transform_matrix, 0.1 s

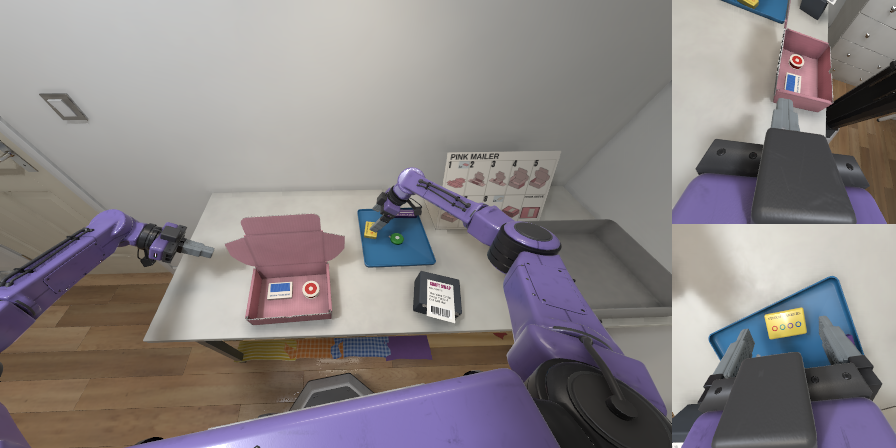R 649 -251 87, 14 38 -91, 93 -36 0, 94. L 524 291 183, -12 -83 -54, -99 8 11, 0. Base. Head -9 50. Camera 125 -12 727, 63 -10 -77, -16 -99 0
right matrix: 0.333 0.932 0.144 0.649 0.851 -0.363 0.380 -0.251 0.406 -0.004 -0.914 0.087; gripper: 0.094
left matrix: 0.049 -0.991 -0.122 0.524 -0.550 0.075 -0.832 0.291 0.834 0.108 -0.542 0.183; gripper: 0.000
base: 0.000 0.000 0.000
head: -0.163 0.881

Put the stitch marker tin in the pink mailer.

right matrix: 0.330 0.933 0.143 0.650 0.852 -0.359 0.380 -0.247 0.406 -0.004 -0.914 0.060
left matrix: 0.049 -0.991 -0.123 0.524 -0.550 0.076 -0.832 0.290 0.833 0.109 -0.542 0.183
